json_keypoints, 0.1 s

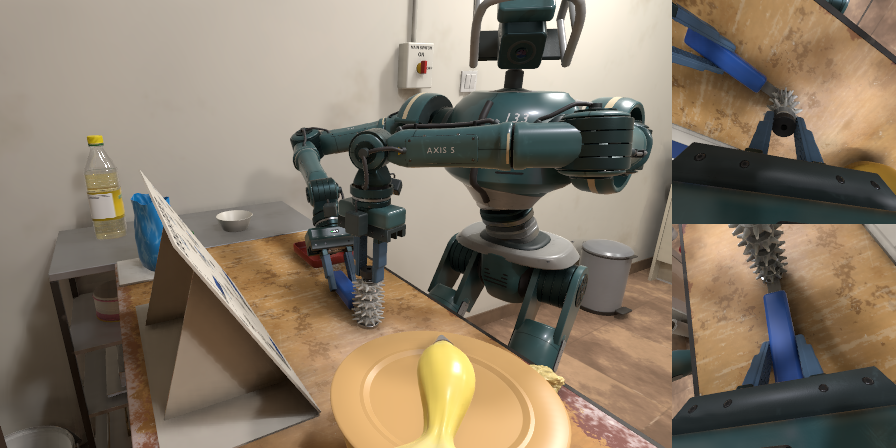R 440 -111 17, 26 59 -77, 92 -40 0, 34. L 492 10 102, 0 0 -100, -1 100 0, 29. Base. Camera 992 469 414, -64 -70 -32, -74 68 0
{"right": {"points": [408.6, -181.6, 108.9, 415.0, -100.4, 16.7, 464.2, -121.9, 16.8]}, "left": {"points": [492.0, 10.4, 221.9, 492.1, 34.6, 101.8, 492.7, -14.0, 101.9]}, "base": [0.0, 0.0, 0.000]}

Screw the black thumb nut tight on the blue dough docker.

{"right": {"points": [408.9, -181.1, 108.9, 430.6, -106.6, 16.8, 449.0, -114.7, 16.8]}, "left": {"points": [492.2, 10.5, 221.9, 496.9, 19.3, 101.9, 488.0, 1.3, 101.9]}}
